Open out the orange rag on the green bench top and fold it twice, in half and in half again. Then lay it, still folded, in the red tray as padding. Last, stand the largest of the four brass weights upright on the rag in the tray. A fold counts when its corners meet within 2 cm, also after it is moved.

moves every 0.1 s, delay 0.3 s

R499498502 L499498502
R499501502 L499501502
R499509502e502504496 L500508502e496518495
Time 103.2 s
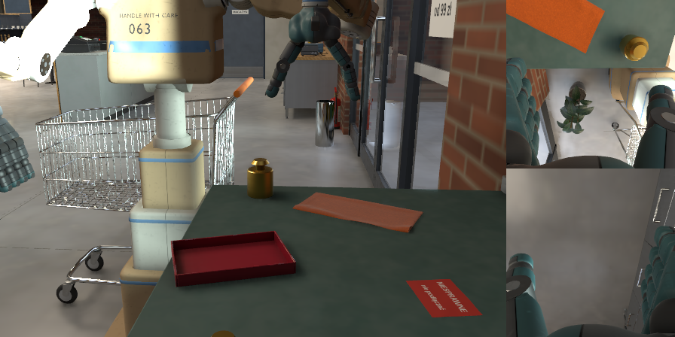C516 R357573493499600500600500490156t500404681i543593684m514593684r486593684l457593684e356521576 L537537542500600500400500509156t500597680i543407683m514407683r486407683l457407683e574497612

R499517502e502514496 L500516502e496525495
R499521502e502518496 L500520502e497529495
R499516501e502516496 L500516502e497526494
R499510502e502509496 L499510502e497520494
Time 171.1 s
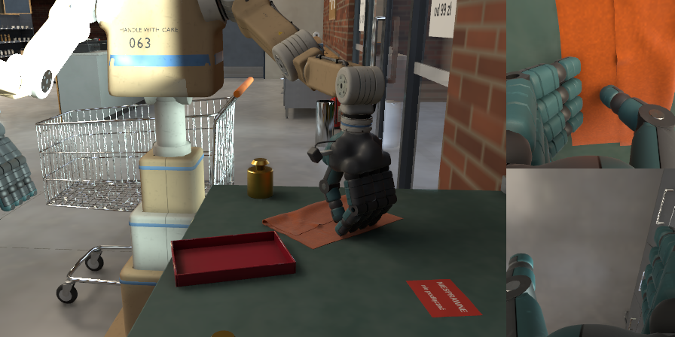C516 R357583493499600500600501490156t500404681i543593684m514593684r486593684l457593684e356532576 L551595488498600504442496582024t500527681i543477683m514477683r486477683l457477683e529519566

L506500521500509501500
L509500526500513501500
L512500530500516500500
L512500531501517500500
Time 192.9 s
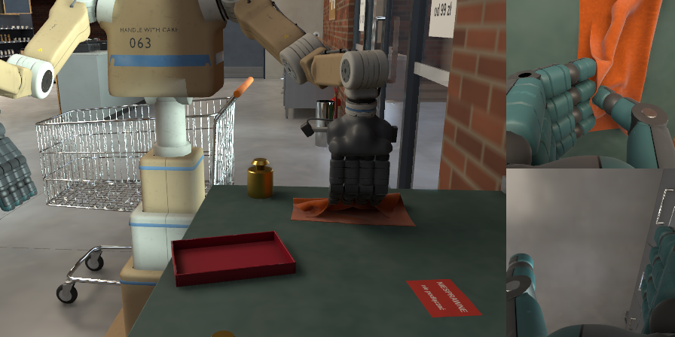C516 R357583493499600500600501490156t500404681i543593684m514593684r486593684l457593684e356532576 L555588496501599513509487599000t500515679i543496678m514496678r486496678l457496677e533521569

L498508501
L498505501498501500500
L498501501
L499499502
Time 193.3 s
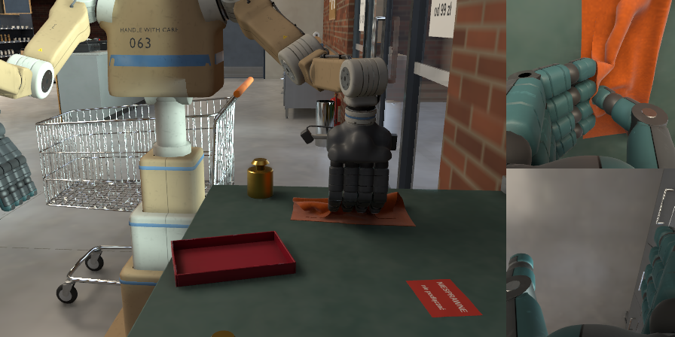C516 R357583493499600500600501490156t500404681i543593684m514593684r486593684l457593684e356532576 L555593495501599511512489599000t500515679i543496678m514496678r486496678l457496677e532521569

hold
hold
hold
Lt500494498i500499502m500500502r500500502l500499502
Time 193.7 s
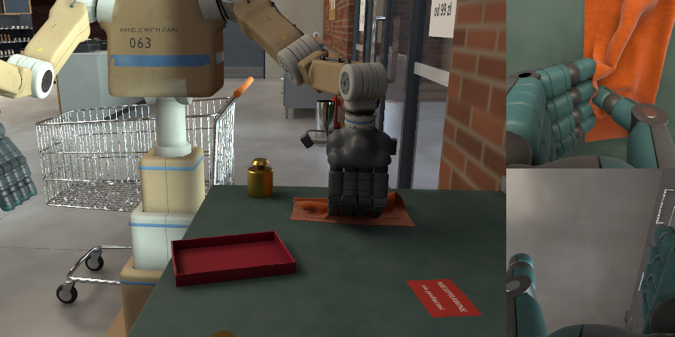C516 R357583493499600500600501490156t500404681i543593684m514593684r486593684l457593684e356532576 L555594494501600510513490599000t500515679i543496678m514496678r486496678l457496677e532522569

Lt500510501i500487504m500487504r500487504l500487504
hold
Lt500509501i500488503m500488503r500488503l500488503
Li500488502m500488502r500488502l500488502
Li500488502m500488502r500488502l500488502
Li500488502m500488502r500488502l500488502
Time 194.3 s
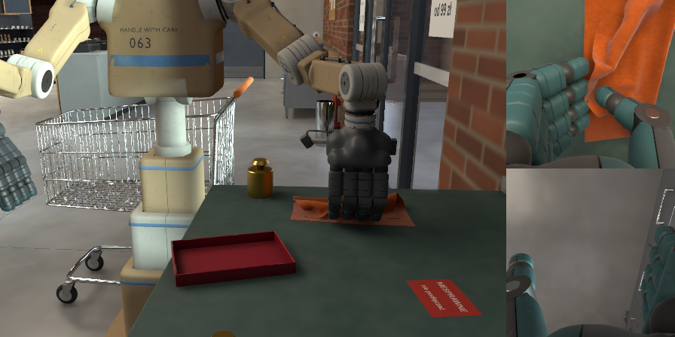C516 R357583493499600500600501490156t500404681i543593684m514593684r486593684l457593684e356532576 L555594494501600510513490599009t500521680i543486681m514486681r486486681l457486681e532522569

L498497504i500490501m500490501r500490501l500490501
hold
hold
L499497503500501500500
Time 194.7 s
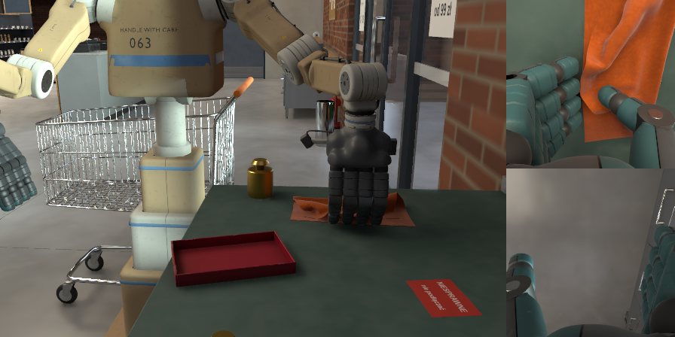C516 R357583493499600500600501490156t500404681i543593684m514593684r486593684l457593684e356532576 L555594494501600510513490599025t500524680i543473683m514473683r486473683l457473683e532522569

hold
hold
hold
L498497504
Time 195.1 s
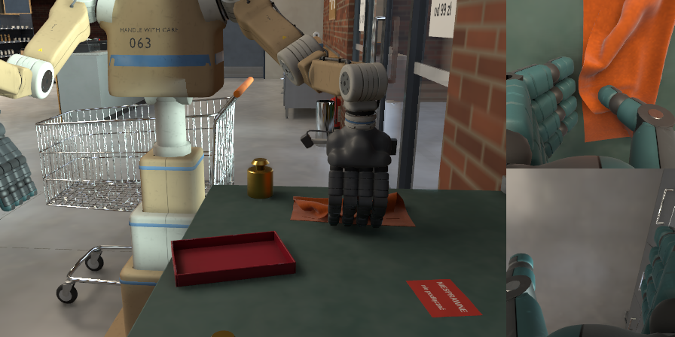C516 R357583493499600500600501490156t500404681i543593684m514593684r486593684l457593684e356532576 L555594494501599510513490599030t500524680i543468684m514468684r486468684l457468684e532522569

L498495504t500511500
L498492504t500513500i500498500m500498500r500498500l500498500
L499487504499499500500
L499481505497499500500t500507500
L499477507496500500500
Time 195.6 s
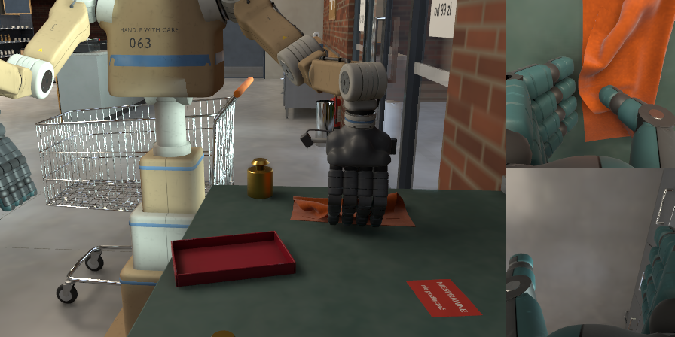C516 R357583493499600500600501490156t500404681i543593684m514593684r486593684l457593684e356532576 L555593494501599510513490599036t500530680i543468684m514468684r486468684l457468684e532522569

L500476509495500501500
L500479509495500501500
L499485508496500501500
L498491505497500501500
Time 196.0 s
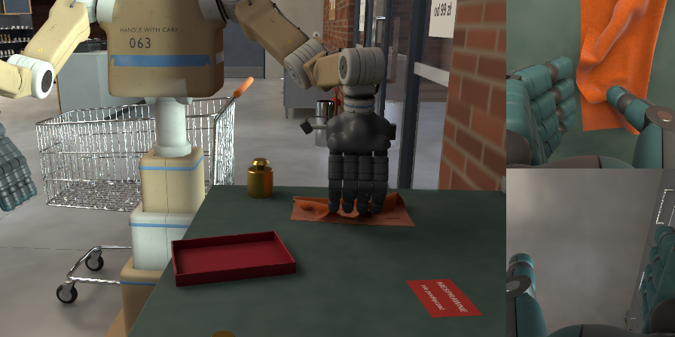C516 R357583493499600500600501490156t500404681i543593684m514593684r486593684l457593684e356532576 L555586496501600506513494599044t500536680i543466684m514466684r486466684l457466684e537525574

hold
L499497502
hold
L499497502
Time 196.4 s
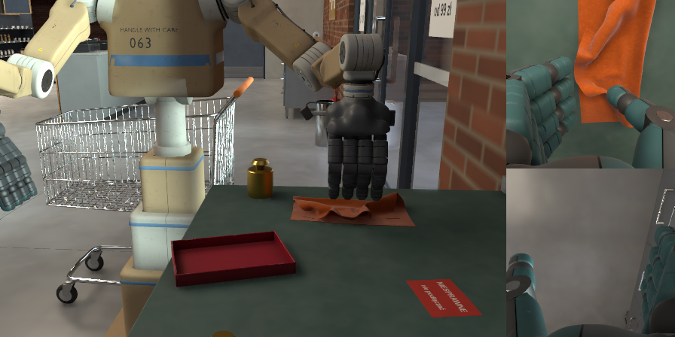C516 R357583493499600500600501490156t500404681i543593684m514593684r486593684l457593684e356531576 L555581498500600500513500599044t500536680i543466684m514466684r486466684l457466684e543527581

hold
L499498502500501500500
L497499503500505500500
L493501505500510500500
L489503509500517500500
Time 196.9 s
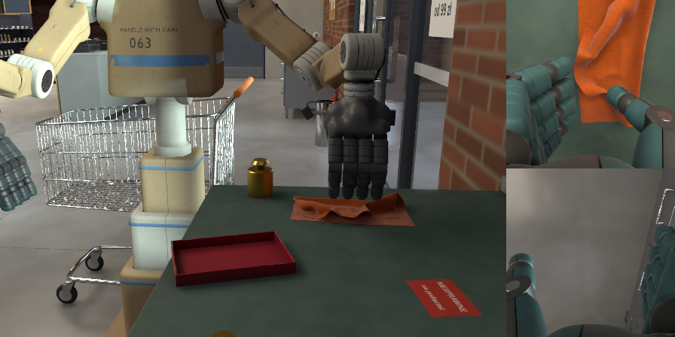C516 R357583493499600500600501490156t500404681i543593684m514593684r486593684l457593684e356531576 L555581498500600500513500599044t500536680i543466684m514466684r486466684l457466684e543527580

L485505512500525500500
L483506514500530500500
L483507513500531500500
L483507512500530500500
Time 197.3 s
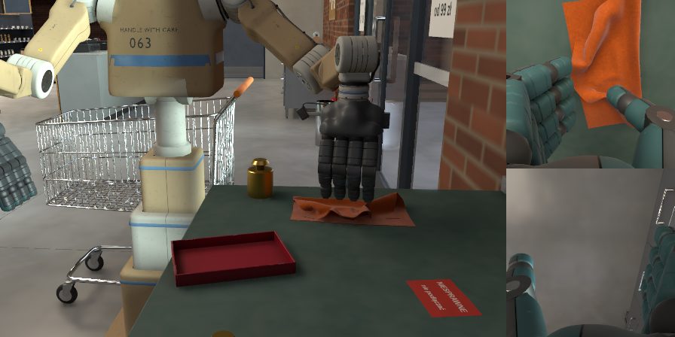C516 R357583493499600500600501490156t500404681i543593684m514593684r486593684l457593684e356532576 L551583500500600500538500592044t500536680i543466684m514466684r486466684l457466684e543530583

L484506512500527500500
L488504510500520500500
L493502507500513500500
L496500504501507500500
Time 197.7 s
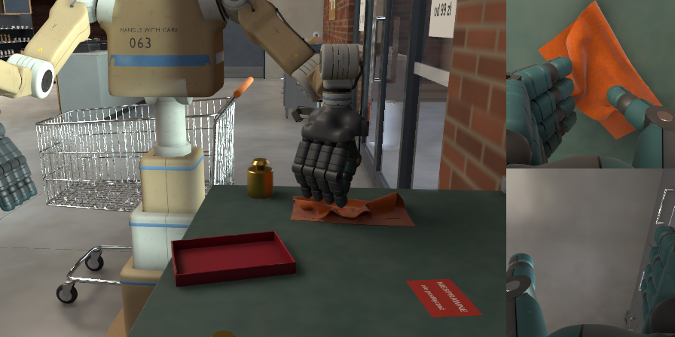C516 R357583493499600500600501490156t500404681i543593684m514593684r486593684l457593684e356531576 L545586505500600500572500570044t500536680i543466684m514466684r486466684l457466684e543535587

hold
hold
hold
L499500501
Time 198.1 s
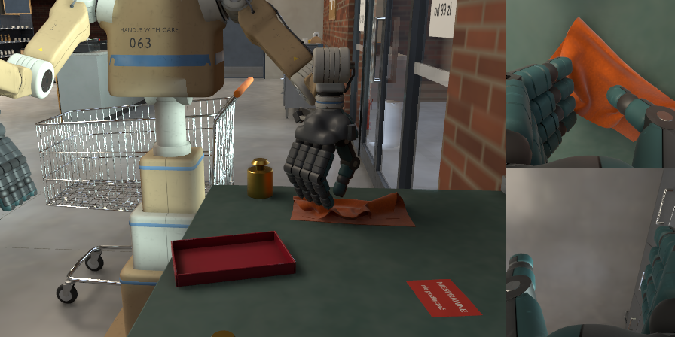C516 R357583493499600500600501490156t500404681i543593684m514593684r486593684l457593684e356531576 L542588507501600500583499556044t500536680i543466684m514466684r486466684l457466684e542538589

L499504501
L499508501
L499511501
L499511501
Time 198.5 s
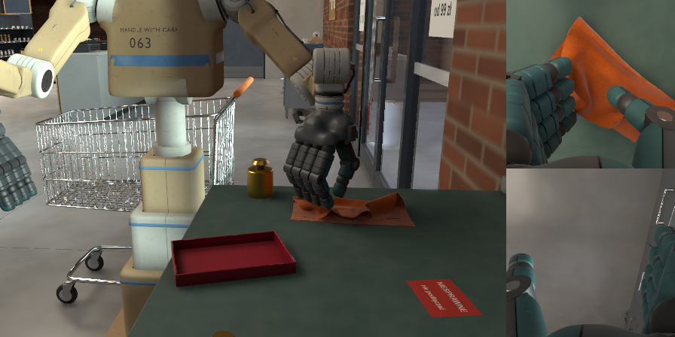C516 R357583493499600500600501490156t500404681i543593684m514593684r486593684l457593684e356531576 L542589507501600501583499556044t500536680i543466684m514466684r486466684l457466684e542538589

L498510501
L498506502
L499502502
hold
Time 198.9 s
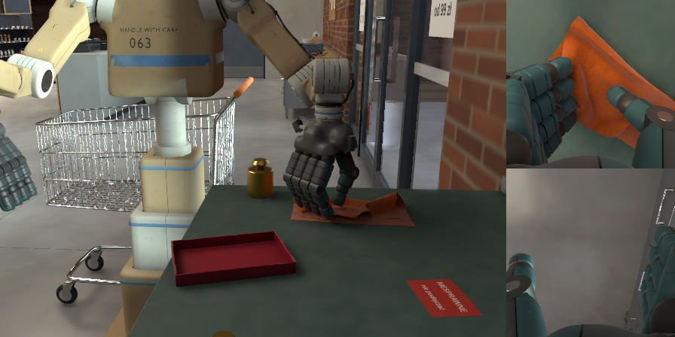C516 R357583493499600500600501490156t500404681i543593684m514593684r486593684l457593684e356531576 L542594506501600501583499556044t500536680i543466684m514466684r486466684l457466684e540540589

hold
L500500501
hold
L499500502
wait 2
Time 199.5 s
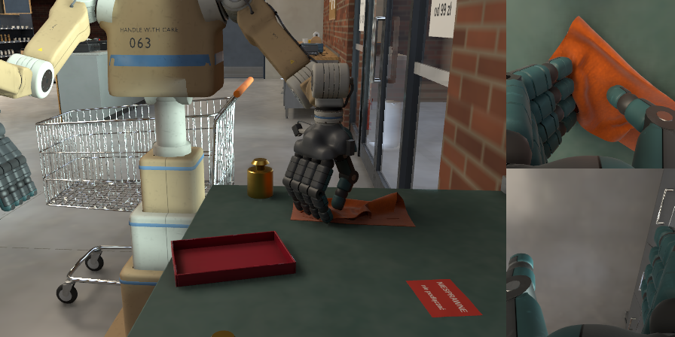C516 R357583493499600500600501490156t500404681i543593684m514593684r486593684l457593684e356531576 L542595506500600500583499556044t500536680i543466683m514466683r486466683l457466683e540540590

Li500484501m500484501r500484501l500484501
Li500483502m500483502r500483502l500483502
Li500483501m500483501r500483501l500483501
L499501501i500483500m500483500r500483500l500483500
Li500483500m500483500r500483500l500483500
Li500483499m500483499r500483499l500483499
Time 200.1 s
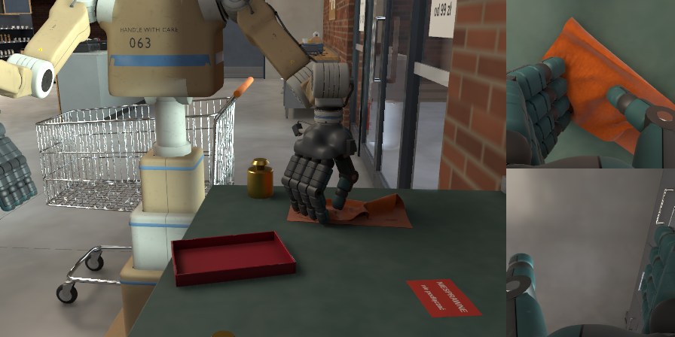C516 R357583493499600500600501490156t500404681i543593684m514593684r486593684l457593684e356531576 L542595506500600500583500556058t500536680i543452685m514452685r486452685l457452685e540540590

Li500488499m500488499r500488499l500488499
hold
L499500502
hold
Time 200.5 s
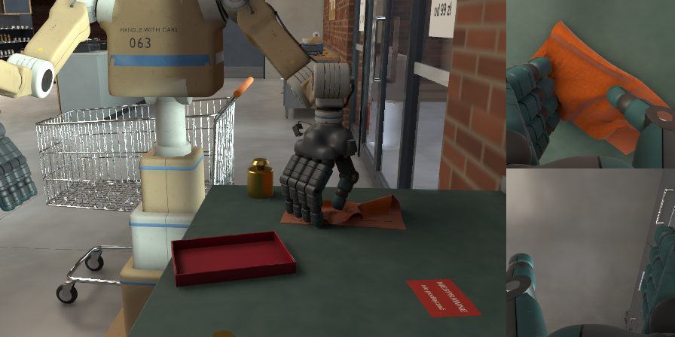C516 R357583493499600500600501490156t500404681i543593684m514593684r486593684l457593684e356531576 L542595506500600500583500556073t500536680i543437684m514437684r486437684l457437684e540540590

hold
L499496502t500528500i500511500m500511500r500514500l500511500
L499492502t500539499i500505500m500505500r500510500l500505500
L500486500499502500500t500544498i500499500m500499500r500502500l500499500
L500481498499504500500t500529499i500488500m500488500r500489500l500488500
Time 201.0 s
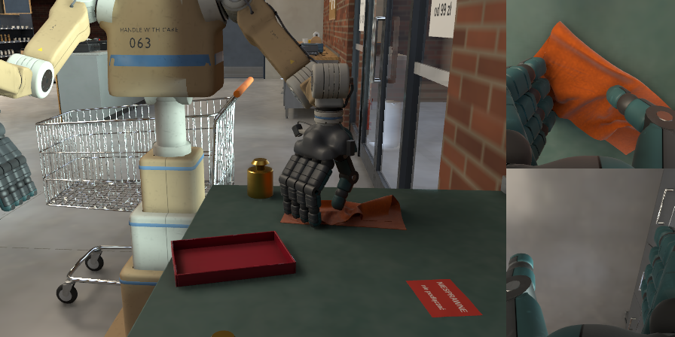C516 R357583493499600500600501490156t500404681i543593684m514593684r486593684l457593684e356531576 L542595506501600501583499556078t500536680i543433684m514433684r486433684l457433684e540540589

L501483493500510501500i500486500m500486500r500486500l500486500
L502487488500517501500t500506500
L504492484500522501500
L505495481500525500500
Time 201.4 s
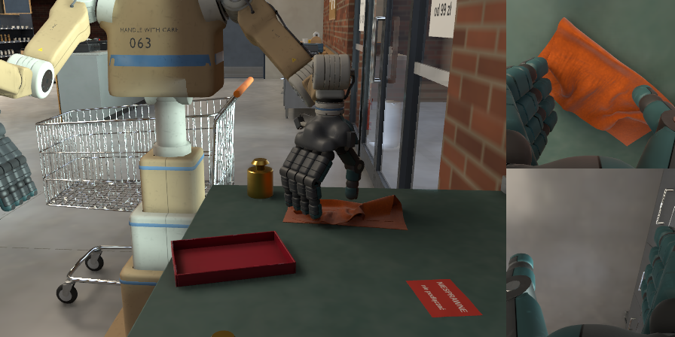C516 R357582493499600500600501490156t500404681i543593684m514593684r486593684l457593684e356531576 L542590505500600500585500552117t500575680i543432684m514432684r486432684l457432684e541539589

L505497481499525500500
L504496484499523500500
L503496489499517500500
L501497493499511500500
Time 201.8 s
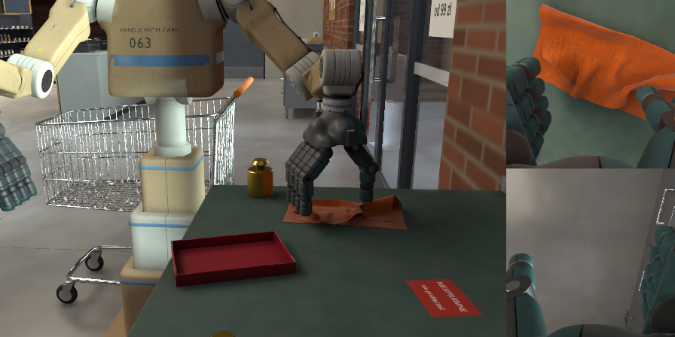C516 R357583493499600500600501490156t500404681i543593684m514593684r486593684l457593684e356531576 L544588497499600501598501520127t500578680i543425684m514425684r486425684l457425684e538533581

L500498498499505500500
hold
L500497502
hold
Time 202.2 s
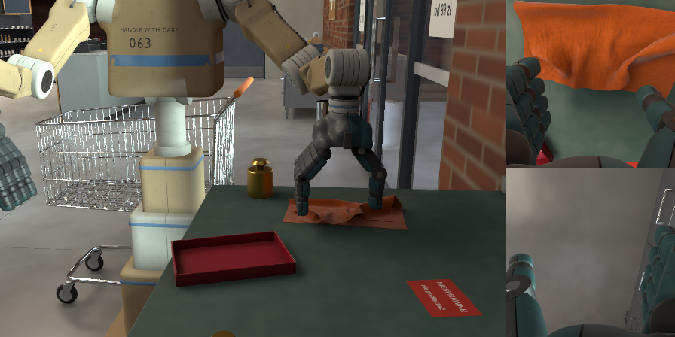C516 R357583493499600500600501490156t500404681i543593684m514593684r486593684l457593684e356532576 L546588492498600501600502497127t500578680i543425684m514425684r486425684l457425684e535528575

L500498502499501500500t500497501i500502500m500502500r500502500l500502500
L502498504499504500500t500491501i500507500m500507500r500507500l500507500
L506497507500508499500t500488500i500511500m500511500r500511500l500511500
L511497511500515499500t500489500i500511500m500511500r500511500l500511500
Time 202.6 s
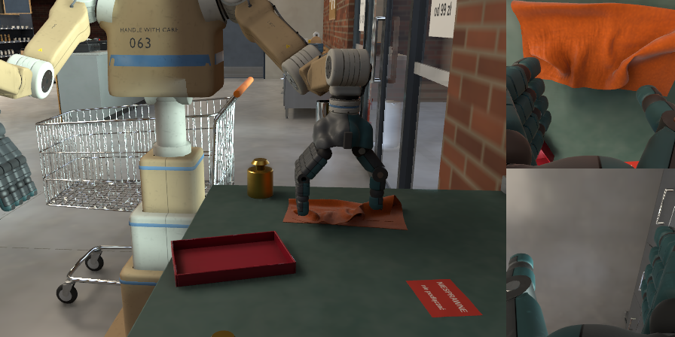C516 R357583493499600500600501490156t500404681i543593684m514593684r486593684l457593684e356532576 L546588492498600500600502497127t500578680i543425684m514425684r486425684l457425684e535528575

L516498515500521500500t500490500i500511500m500511500r500511500l500511500
L519498517499525500500t500489500i500511500m500511500r500511500l500511500
L520497517499526500500t500489500i500511500m500511500r500511500l500511500
L520497517500526500500t500489500i500511500m500511500r500511500l500511500
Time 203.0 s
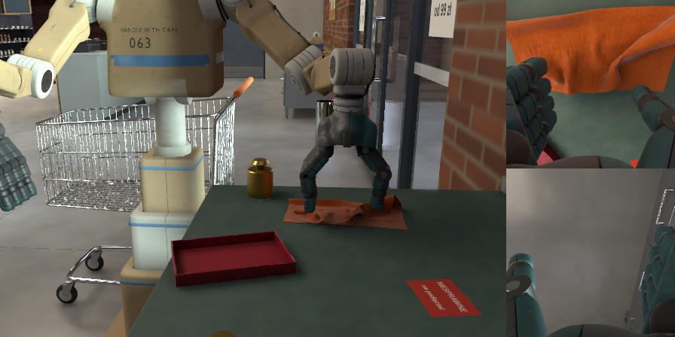C516 R357583493499600500600501490156t500404681i543593684m514593684r486593684l457593684e356532576 L551587496499600500597501475105t500568681i543437684m514437684r486437684l457437684e539529579

L519497517500526499500t500489500i500511500m500511500r500511500l500511500
L519498516500525499500t500489500i500512500m500512500r500512500l500512500
L518497515500523500500t500489500i500505500m500505500r500505500l500505500
L513497512500517500500t500495500i500505500m500505500r500505500l500505500
